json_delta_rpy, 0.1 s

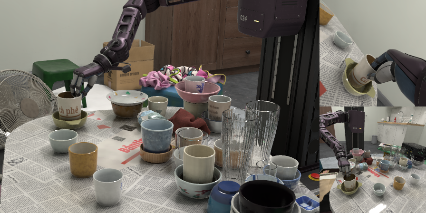R 647 -162 92, 39 5 -92, 89 21 40, 1, tips 11 33 104, 19 46 105, 4 46 106, -9 36 47, -18 35 43. Camera 1148 1173 569, -48 -81 -34, -86 50 3

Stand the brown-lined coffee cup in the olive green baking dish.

{"arm": {"position": {"x": -0.1, "y": 0.3, "z": 2.7}, "grip": 0.09, "thumb": {"thumb_x": 0.0, "thumb_y": -2.8, "thumb_z": 0.3}, "index": {"index_x": -0.4, "index_y": 2.8, "index_z": 0.1}, "middle": {"middle_x": -0.1, "middle_y": 2.5, "middle_z": 0.2}}}
